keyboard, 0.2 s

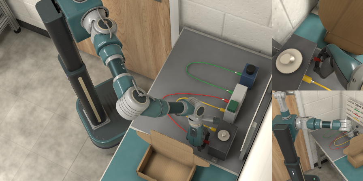R 126 1807 635, 43 90 8, -43 28 -86, 1, tips 18 35 105, 19 58 107, 6 45 63, -10 43 56, -22 42 51. Base. Camera 1845, -9 89 45, 99 10 0

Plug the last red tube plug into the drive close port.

> d4 s1 x1
